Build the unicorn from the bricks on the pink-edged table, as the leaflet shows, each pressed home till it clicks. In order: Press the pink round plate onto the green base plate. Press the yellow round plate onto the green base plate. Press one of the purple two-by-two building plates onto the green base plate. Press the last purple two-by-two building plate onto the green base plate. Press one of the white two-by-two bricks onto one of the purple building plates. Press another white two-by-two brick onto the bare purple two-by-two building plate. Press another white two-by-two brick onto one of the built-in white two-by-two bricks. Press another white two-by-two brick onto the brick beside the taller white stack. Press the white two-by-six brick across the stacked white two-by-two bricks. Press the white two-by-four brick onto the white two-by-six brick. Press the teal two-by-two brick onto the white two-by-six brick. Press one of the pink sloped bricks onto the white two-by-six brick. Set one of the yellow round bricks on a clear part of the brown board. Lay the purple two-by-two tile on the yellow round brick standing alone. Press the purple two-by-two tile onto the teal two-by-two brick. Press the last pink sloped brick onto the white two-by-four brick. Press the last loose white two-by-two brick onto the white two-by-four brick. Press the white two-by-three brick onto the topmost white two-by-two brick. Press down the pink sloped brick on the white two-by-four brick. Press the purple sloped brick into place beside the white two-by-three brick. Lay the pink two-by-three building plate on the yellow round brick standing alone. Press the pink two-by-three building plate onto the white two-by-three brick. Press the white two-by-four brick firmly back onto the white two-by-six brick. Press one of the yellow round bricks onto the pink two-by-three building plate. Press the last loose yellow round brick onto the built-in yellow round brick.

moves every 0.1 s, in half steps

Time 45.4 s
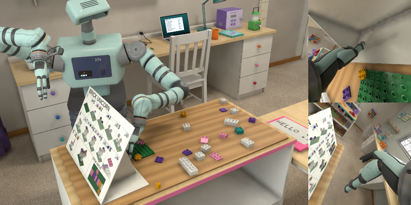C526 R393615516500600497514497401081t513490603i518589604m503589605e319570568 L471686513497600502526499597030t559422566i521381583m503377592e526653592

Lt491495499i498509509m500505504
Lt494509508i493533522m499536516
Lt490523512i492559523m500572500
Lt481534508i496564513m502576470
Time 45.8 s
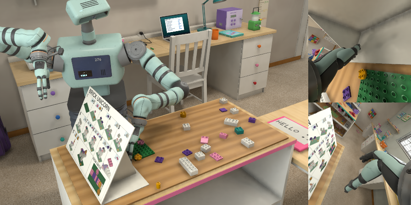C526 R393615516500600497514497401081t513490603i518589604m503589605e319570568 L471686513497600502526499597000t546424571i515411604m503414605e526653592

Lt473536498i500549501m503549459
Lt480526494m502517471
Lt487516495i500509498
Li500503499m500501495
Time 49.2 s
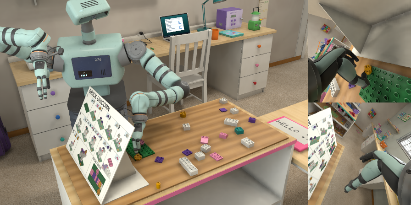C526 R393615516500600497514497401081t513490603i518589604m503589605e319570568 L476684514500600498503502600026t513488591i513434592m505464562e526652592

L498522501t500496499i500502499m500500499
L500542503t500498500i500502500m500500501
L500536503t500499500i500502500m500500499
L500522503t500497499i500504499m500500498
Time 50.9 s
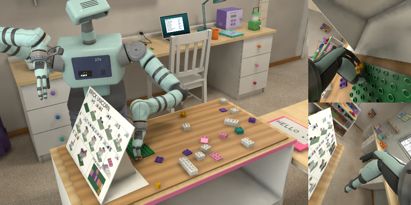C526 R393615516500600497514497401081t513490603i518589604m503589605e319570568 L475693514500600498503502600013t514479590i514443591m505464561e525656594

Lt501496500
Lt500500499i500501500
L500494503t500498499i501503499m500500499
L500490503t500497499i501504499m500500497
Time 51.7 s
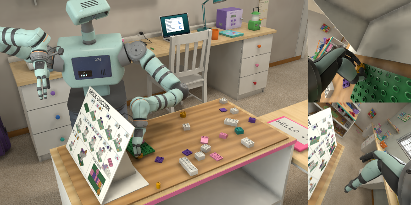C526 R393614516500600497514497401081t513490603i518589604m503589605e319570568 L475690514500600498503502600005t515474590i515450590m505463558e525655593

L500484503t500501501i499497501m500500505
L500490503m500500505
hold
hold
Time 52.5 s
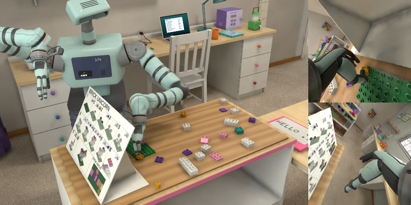C526 R393615516500600497514497401081t513490603i518589604m503589605e319570568 L476686514500600498500502600015t514480590i514441591m505463562e525654592

L502472506498478501500
L506478508500482500500
L508488506500490500500
hold
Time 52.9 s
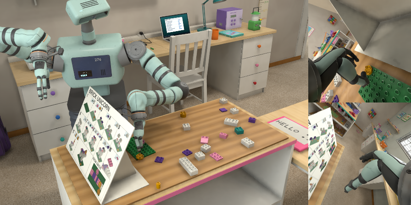C526 R393615516500600497514497401081t513490603i518589604m503589605e319570568 L477682515500600498487502599023t514485590i514436591m505463562e525653592

hold
L500498503
hold
L500496503
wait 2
L500500500
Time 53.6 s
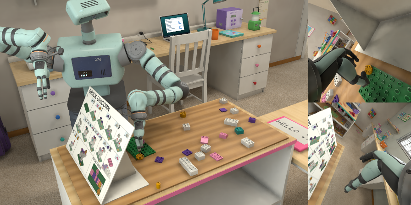C526 R393615516500600497514497401081t513490603i518589604m503589605e319570568 L477682515500600498487502599023t514485590i514436591m505463562e525653592

L500502500502502499500
hold
L500504500
L500526500
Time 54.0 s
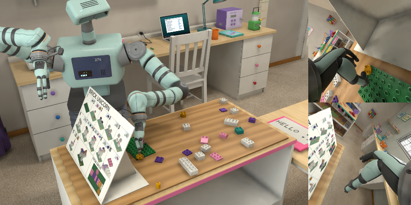C526 R393614516500600497514497401081t513490603i518589604m503589605e319570568 L477684514501600499488501599023t514485590i514436591m505463562e525653592

L500544503
L500538503
L500524503
L498512501
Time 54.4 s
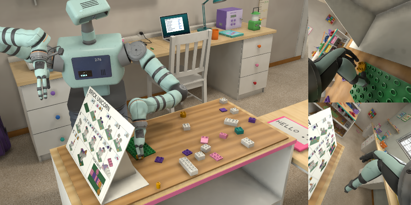C526 R393615516500600497514497401081t513490603i518589604m503589605e319570568 L477692515501600499488501599023t514485590i514436591m505463562e524657594

L498506501
hold
hold
Lt500498500i500503500
Lt501492500i501508500
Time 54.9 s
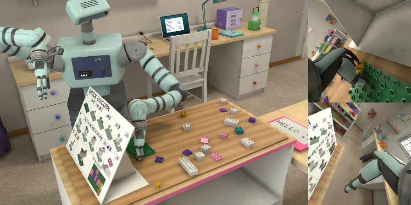C526 R393615516500600497514497401081t513490603i518589604m503589605e319570568 L477693514501600499488501599022t514485590i514437591m505463562e524658594

Lt500493500i500503500
Lt500498499i500502499m500500499
Lt500501500i500504500m500500501
Lt500499500
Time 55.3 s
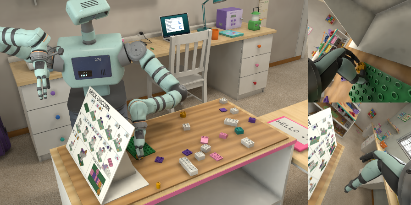C526 R393615516500600497514497401081t513490603i518589604m503589605e319570568 L477693514501600499488501599016t514481590i514442591m505463562e524658594

Lt500497500m500500501
Lt500497500i500499500
Li501503499m500500499
Lt500497499i501505498m500500497
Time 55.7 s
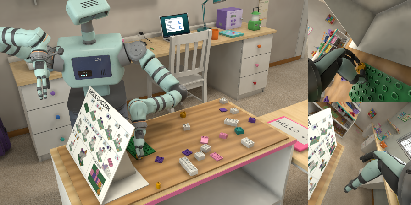C526 R393614516500600497514497401081t513490603i518589604m503589605e319570568 L477693514501600499488501599014t514479590i514443592m505463562e524657594

L501498502
L501496502t500497499m500500497
L500490503t500497499i500503499m500500497
L500484503i500502500
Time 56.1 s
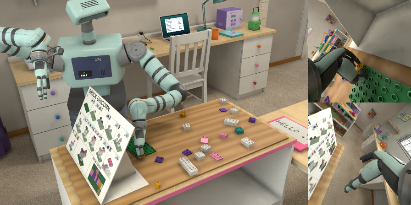C526 R393615516500600497514497401081t513490603i518589604m503589605e319570568 L477692515500600499488501599008t514476589i515448590m506463558e524657594

L500482503t500498500i500502500m500500497
L498480501t500498500i500502500
L498478501t500501501i500499501m500500505
L500484503t500500501i499498501m500500505
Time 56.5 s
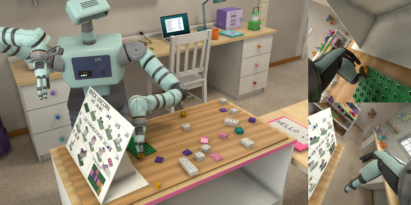C526 R393614516500600497514497401081t513490603i518589604m503589605e319570568 L477688515501600499488501599006t514475590i515449591m506464559e524656593

L501490502m500500505
Li500499501
hold
hold
L500482503t500506502i499494500
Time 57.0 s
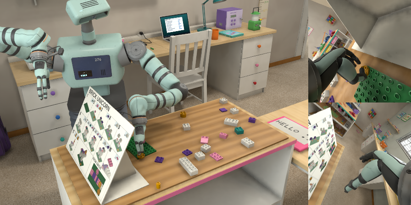C526 R393615516500600497514497401081t513490603i518589604m503589605e319570568 L477688514501600499488501599007t514475590i515447592m506463562e525655593

L501470504500498500500t499511500i498489499
L504472507498496501500
L506480510i499494500
L505488509500498500500
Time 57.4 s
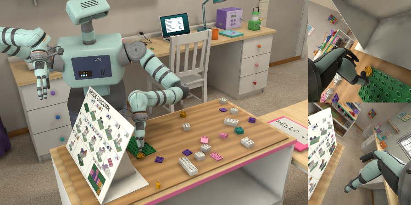C526 R393615516500600497514497401081t513490603i518589604m503589605e319570568 L478683516500600498486502599022t513485590i513436591m506463562e526654593

hold
hold
hold
L501498504
L501500504
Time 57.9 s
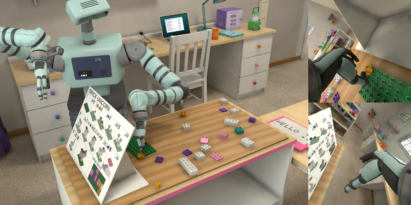C526 R393615516500600497514497401081t513490603i518589604m503589605e319570568 L479683516500600498485502599023t513485590i513436592m506463562e526653593

L501502504500498500500
L501506504
L501524502
L501540502
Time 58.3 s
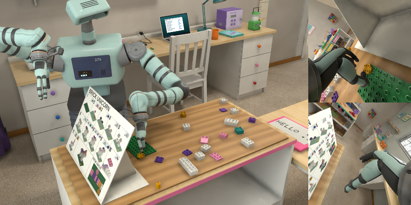C526 R393614516500600497514497401081t513490603i518589604m503589605e319570568 L479686516500600498484502599023t513485590i513436592m506463562e526655594

L500536503
L500524503
L498512501
L498504501
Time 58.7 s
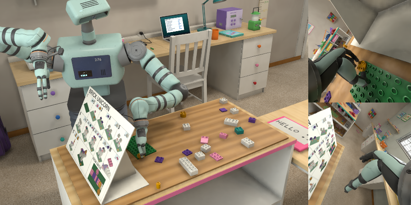C526 R393615516500600497514497401081t513490603i518589604m503589605e319570568 L479692516500600498484502599023t513485590i513436592m506463562e525658596

hold
L500498503
Lt500498500i500503500
Lt501492500i501509500
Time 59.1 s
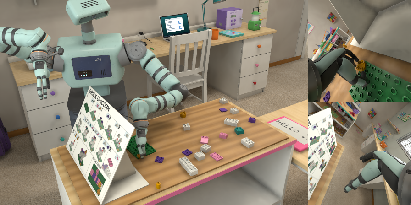C526 R393615516500600497514497401081t513490603i518589604m503589605e319570568 L479693516500600498485502599022t513485590i513437592m506463562e525658596

Li501505500
Lt500498500i500502499m500500499
Lt499504500i500501499m499500500
Lt500502500i501504499m500500499
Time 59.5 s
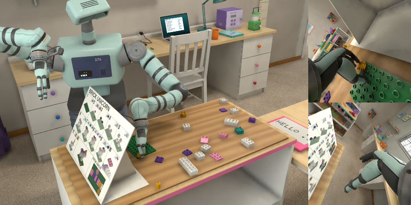C526 R393614516500600497514497401081t513490603i518589604m503589605e319570568 L479693516500600498484502599017t513482590i514441591m505463562e525658596

Lt500499499i501505499m500500497
hold
Lt500497499i500504499m500500497
Lt500497499m500500497
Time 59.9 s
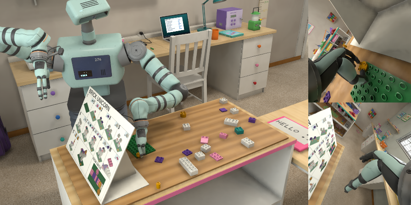C526 R393614516500600497514497401081t513490603i518589604m503589605e319570568 L479693516500600498485502599013t514480590i515445591m505463558e525658596

Lt500497500i500504500
L498494501m500500497
L498488501
L500484503i500502500m500500499
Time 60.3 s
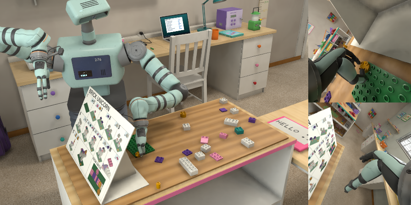C526 R393615516500600497514497401081t513490603i518589604m503589605e319570568 L479692516500600498485502599010t514478590i515448591m505463555e525658596

L500482503t500498500m500500501
L500480500t501498501i500499501m500500507
L500478500t501498500i500501500m500500506
L500484503t501498500i500498500m500500505
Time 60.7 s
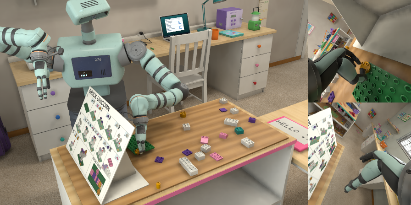C526 R393614516500600497514497401081t513490603i518589604m503589605e319570568 L479688516500600498485502599007t514476590i515448591m505464561e526656595

L500490503
Lt500499500
hold
hold
L500484503
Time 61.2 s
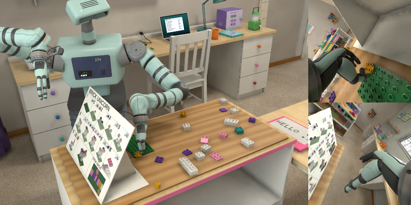C526 R393615516500600497514497401081t513490603i518589604m503589605e319570568 L479687516500600498484502599007t515475590i515447591m505464562e526656595

L500472500500504500500
L499474496498522501500
L499486493497536503500
L500500494497538503500
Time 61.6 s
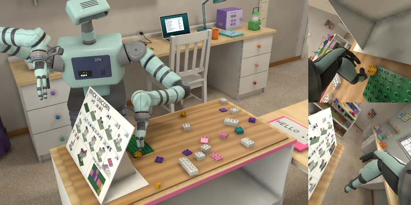C526 R393615516500600497514497401081t513490603i518589604m503589605e319570568 L479683515499600497499503600007t515475590i515447591m505464562e528653595

L500510497497534503500
L499516498497522503500
L500518500
hold
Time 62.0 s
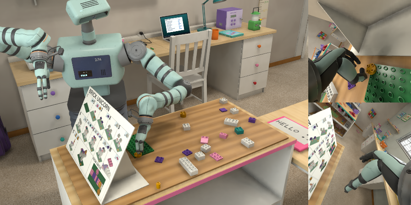C526 R393615516500600497514497401081t513490603i518589604m503589605e319570568 L479687514497600496516504599007t515475590i515447591m505464562e529654597

L498500501
hold
hold
L500488503502494499500t499503500i499497500
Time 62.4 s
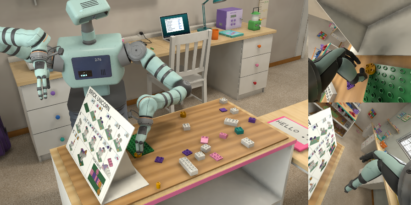C526 R393615516500600497514497401081t513490603i518589604m503589605e319570568 L479688514497600496515504599007t515475590i515447591m505464562e529654597

L497478505502486499500t499508501i499491500
L489476509503478497500t499508499i498490500
L484480516503472497500t499508500
L483486517503478497500
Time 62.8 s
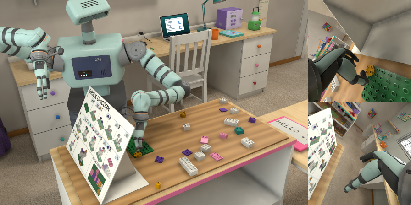C526 R393615516500600497514497401081t513490603i518589604m503589605e319570568 L476684517499600498498502600021t513484590i513437591m505464562e528653595

L488490513502486499500i500499500
L494496508t500501500
hold
hold
L498496501
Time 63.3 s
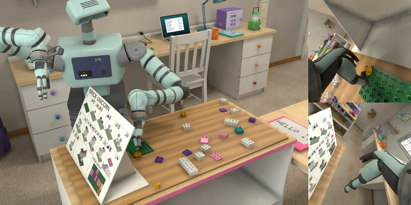C526 R393615516500600497514497401081t513490603i518589604m503589605e319570568 L475683518500600498494502600023t513485590i513436591m505464562e526654594

hold
hold
L500500503
L500502503
L498502501
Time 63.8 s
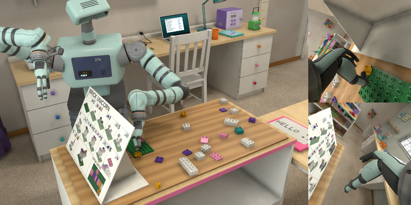C526 R393615516500600497514497401081t513490603i518589604m503589605e319570568 L475684518500600499494501600023t513485590i513436591m505464562e526654594

L500506500500500497500
L501522502
L500538503
L500534503
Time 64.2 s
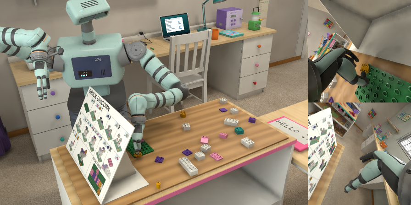C526 R393615516500600497514497401081t513490603i518589604m503589605e319570568 L475689518501600499494501600023t513485590i513436591m505464562e525656595

L500522503
L498512501
L498506501
hold
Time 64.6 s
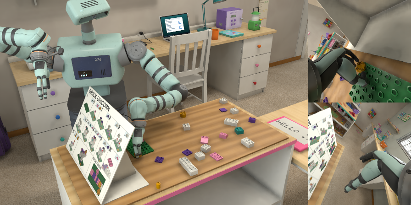C526 R393614516500600497514497401081t513490603i518589604m503589605e319570568 L475693518501600499494501600023t513485590i513436591m505464562e525658596

hold
Lt500498500i500503500
Lt501492500i501508500
Lt501493500i500502500
Lt500498499i500502499m500500499
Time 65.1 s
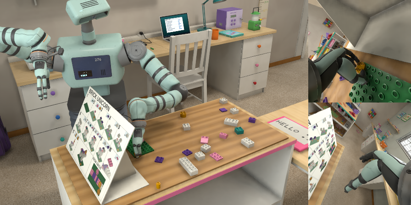C526 R393615516500600497514497401081t513490603i518589604m503589605e319570568 L475693518501600499494501600016t514480591i514441591m505464562e525658596

Lt499500500i501504500m500500501
Lt500499500
Lt500497500i500502500m500500501
Lt501496500i500498500
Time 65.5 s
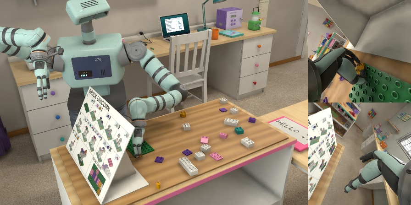C526 R393615516500600497514497401081t513490603i518589604m503589605e319570568 L475693518501600499494501600014t514480590i515443592m505464563e525658596

Lt500499499i500502499m500500499
L501494502t500498499i500505499m500500497
L500490500
L498484501t500498499m500500497
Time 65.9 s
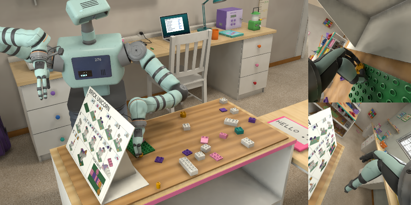C526 R393615516500600497514497401081t513490603i518589604m503589605e319570568 L475693518501600499494501600011t514478590i515445591m505464561e525658596

L500480503t500497499i500503499m500500497
L500480503
L498480501t501499501i500499501m500500504
L498484501i500501501m500500504
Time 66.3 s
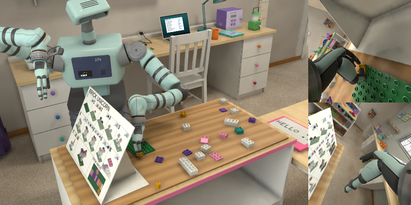C526 R393614516500600497514497401081t513490603i518589604m503589605e319570568 L475689518501600499494501600006t514475589i515448590m506464559e525656595

L500490503t500500501i499498501m500500504
hold
Li500499500
hold
hold
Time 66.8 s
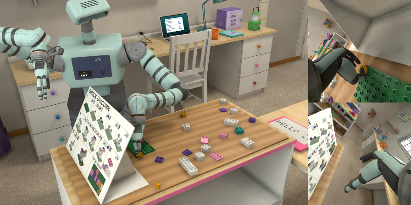C526 R393615516500600497514497401081t513490603i518589604m503589605e319570568 L475688518501600499494501600007t514475590i515447591m506464562e525656595

L500484500500502500500t499506501i499494500
L500474500500508500500t499511500i499489500
L500476503498526501500t499509500i499490500
L500486503498544501500
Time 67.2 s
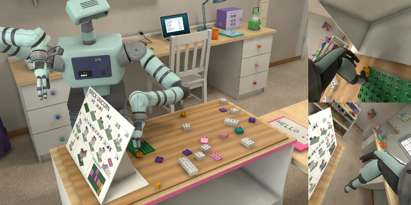C526 R393615516500600497514497401081t513490603i518589604m503589605e319570568 L475685518500600498504502600020t514483590i514438591m506464562e527654595

L501492502500554500500t500502500
L501492502500558500500
L500490500500558503500
L500490500500556503500
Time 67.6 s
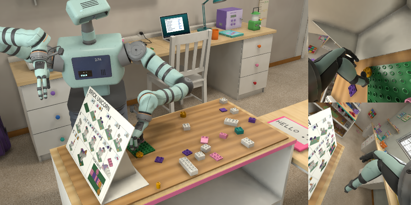C526 R393614516500600497514497401081t513490603i518589604m503589605e319570568 L475683518500600499545501589023t514485590i514436591m506464562e531649596

L501492502500556500500
L501494502500558500500
L501492502500558500500
L501492502500556500500e481502477
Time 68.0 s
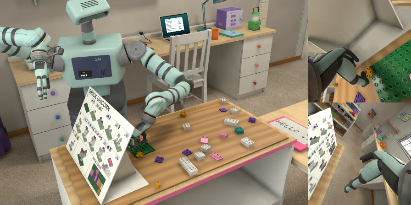C526 R393615516500600497514497401081t513490603i518589604m503589605e319570568 L476682518499600499579501562023t514485590i514436591m506464562e531647594

L500494500500556500500
L503498500500556500500
L501500502500550500500
L501500502500542500500
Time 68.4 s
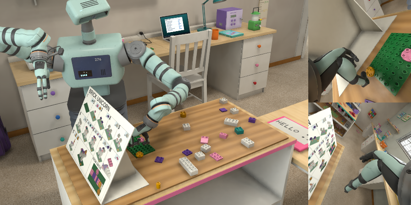C526 R393615516500600497514497401081t513490603i518589604m503589605e319570568 L476683517498600500597502525023t514485590i514436591m506464562e526646588

L501500502500528500500
L501502502500516500500
hold
hold
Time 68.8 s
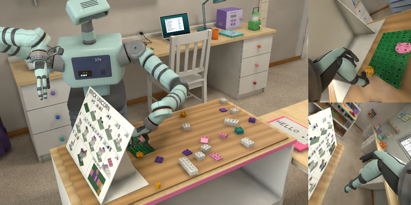C526 R393615516500600497514497401081t513490603i518589604m503589605e319570568 L476683517497600500599503510023t514485590i514436591m506464562e524646585

L500498503
hold
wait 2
L503508500508500504500
L504520499515500508500
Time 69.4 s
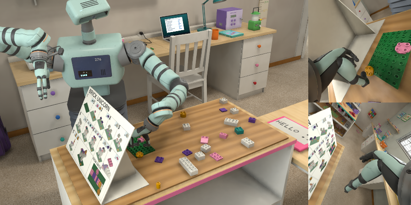C526 R393614516500600497514497401081t513490603i518589604m503589605e319570568 L477684517497600503599503511023t514485590i514436591m506464562e523646585

L504532499516500510500
L503540500516502510500
L500534503511502507500
L498520504
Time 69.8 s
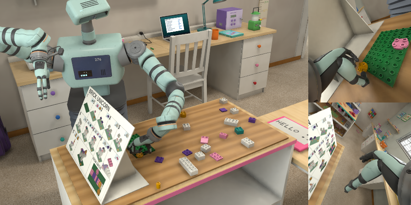C526 R393615516500600497514497401081t513490603i518589604m503589605e319570568 L477693517489598514599509510023t514485590i514436591m506464562e519649582

L498508504
hold
hold
L500496503t500498500i500503500
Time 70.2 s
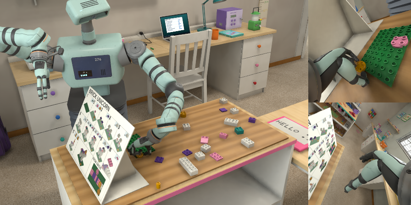C526 R393614516500600497514497401081t513490603i518589604m503589605e319570568 L477694518490598514599509510023t514485590i514436591m506464562e518650582

Lt501492500i501508500
Lt500493500i500503500
Lt500498499i500502499m500500498
Lt500500499i500504500m499500500
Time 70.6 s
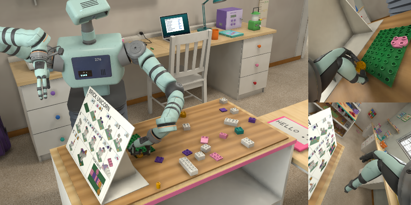C526 R393614516500600497514497401081t513490603i518589604m503589605e319570568 L477694518490598514599509510016t514480590i514440591m506464562e518650582

Lt500499500
Lt500497501m500500501
L500494503t501496501i500499500
L500490503t501496500
